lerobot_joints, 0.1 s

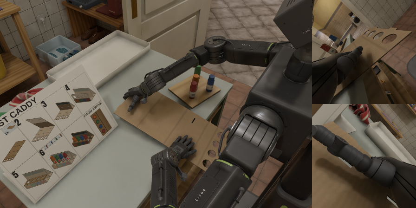R joints 74 6 -96 74 40 -65 76, 586 67 18, 1 0 -100, 99 11 1, 51, tips 103 6 29, 19 68 88, 4 71 93, -11 66 89, -33 102 73. L joints 3 71 -45 131 84 -36 -60, 282 152 -25, 12 -19 -98, 2 98 -19, 23, tips 46 -87 62, 22 -117 86, 4 -129 86, -17 -125 79, -34 -103 71. Torso joints 705. Base. Camera 49 641 838, 41 -56 -72, -80 -60 1
{"right_j1.pos": 74.4, "right_j2.pos": 6.3, "right_j3.pos": -95.9, "right_j4.pos": 74.5, "right_j5.pos": 39.9, "right_j6.pos": -65.4, "right_j7.pos": 75.8, "right_grip.pos": 63, "right_thumb_x.pos": 103.4, "right_thumb_y.pos": 6.0, "right_thumb_z.pos": 29.2, "right_index_x.pos": 19.3, "right_index_y.pos": 67.6, "right_index_z.pos": 88.2, "right_middle_x.pos": 3.7, "right_middle_y.pos": 70.8, "right_middle_z.pos": 92.8, "right_ring_x.pos": -11.1, "right_ring_y.pos": 65.8, "right_ring_z.pos": 88.7, "right_little_x.pos": -32.8, "right_little_y.pos": 102.3, "right_little_z.pos": 72.6, "left_j1.pos": 3.3, "left_j2.pos": 70.8, "left_j3.pos": -44.7, "left_j4.pos": 130.7, "left_j5.pos": 84.2, "left_j6.pos": -36.4, "left_j7.pos": -60.3, "left_grip.pos": 29, "left_thumb_x.pos": 46.3, "left_thumb_y.pos": -87.2, "left_thumb_z.pos": 62.4, "left_index_x.pos": 22.1, "left_index_y.pos": -116.9, "left_index_z.pos": 85.8, "left_middle_x.pos": 4.0, "left_middle_y.pos": -128.9, "left_middle_z.pos": 85.9, "left_ring_x.pos": -16.6, "left_ring_y.pos": -124.5, "left_ring_z.pos": 78.6, "left_little_x.pos": -33.8, "left_little_y.pos": -103.3, "left_little_z.pos": 71.5, "t1.pos": 704.7, "forward.pos": 0.0, "left.pos": 0.0, "turn_left.pos": 0.0}

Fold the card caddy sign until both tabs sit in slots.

{"right_j1.pos": 74.6, "right_j2.pos": 6.6, "right_j3.pos": -95.7, "right_j4.pos": 75.7, "right_j5.pos": 40.0, "right_j6.pos": -66.2, "right_j7.pos": 76.2, "right_grip.pos": 63, "right_thumb_x.pos": 103.4, "right_thumb_y.pos": 5.8, "right_thumb_z.pos": 29.1, "right_index_x.pos": 19.2, "right_index_y.pos": 67.6, "right_index_z.pos": 88.5, "right_middle_x.pos": 3.7, "right_middle_y.pos": 71.0, "right_middle_z.pos": 92.9, "right_ring_x.pos": -11.1, "right_ring_y.pos": 65.7, "right_ring_z.pos": 88.7, "right_little_x.pos": -33.8, "right_little_y.pos": 103.3, "right_little_z.pos": 71.6, "left_j1.pos": 4.2, "left_j2.pos": 70.2, "left_j3.pos": -44.9, "left_j4.pos": 130.2, "left_j5.pos": 84.0, "left_j6.pos": -38.4, "left_j7.pos": -58.8, "left_grip.pos": 23, "left_thumb_x.pos": 46.4, "left_thumb_y.pos": -87.2, "left_thumb_z.pos": 62.4, "left_index_x.pos": 23.1, "left_index_y.pos": -112.7, "left_index_z.pos": 89.7, "left_middle_x.pos": 3.7, "left_middle_y.pos": -125.5, "left_middle_z.pos": 90.4, "left_ring_x.pos": -16.9, "left_ring_y.pos": -124.2, "left_ring_z.pos": 78.6, "left_little_x.pos": -33.1, "left_little_y.pos": -103.7, "left_little_z.pos": 71.0, "t1.pos": 704.5, "forward.pos": -0.1, "left.pos": -0.1, "turn_left.pos": 0.0}
